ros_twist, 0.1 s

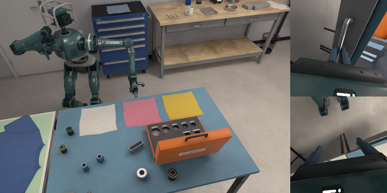R 353 22 1080, 0 0 -100, 0 100 0, 110. L 446 616 729, 88 20 -42, 41 10 91, 12. Base. Camera 1604 736 1857, -73 -3 -69, -2 100 -3

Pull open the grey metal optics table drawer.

right_twist: {linear: {x: 0.000, y: 0.000, z: 0.000}, angular: {x: 0.00, y: 0.00, z: 0.00}}
right_gripper: {position: 0.110}
left_twist: {linear: {x: -0.094, y: -0.023, z: 0.000}, angular: {x: 0.00, y: 0.00, z: 0.00}}
left_gripper: {position: 0.000}
cmd_vel: {linear: {x: 0.000, y: 0.000}, angular: {z: 0.00}}
